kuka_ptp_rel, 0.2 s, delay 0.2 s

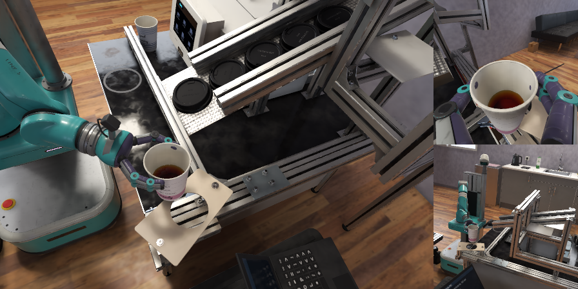R joints -32 24 118 139 52 -87, 485 354 252, 61 77 -18, 78 -62 0, 75, tips 0 -46 122, 10 44 123, -10 41 123. Torso joints 288. Camera 752 287 686, -50 33 -80, 43 90 10

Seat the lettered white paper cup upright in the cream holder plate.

PTP_REL {A1 -0.31, A2 2.13, A3 -3.41, A4 1.90, A5 -1.66, A6 -0.24}
GRIP(59.8)
